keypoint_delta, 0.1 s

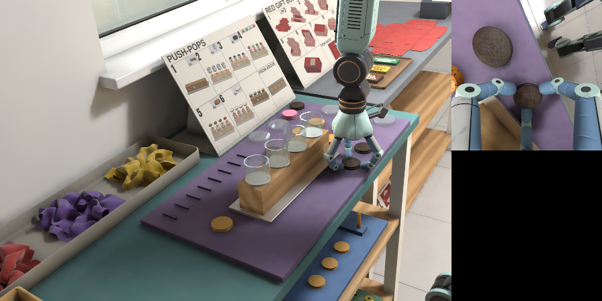R 237 636 1020, 0 100 0, -6 0 -100, 42, tips 0 -27 133, 26 15 133, -26 15 133. Base. Camera 651, -5 48 87, 99 10 0

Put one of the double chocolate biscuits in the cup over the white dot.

R499504501500499484502499516t500503497i491494495m510494495
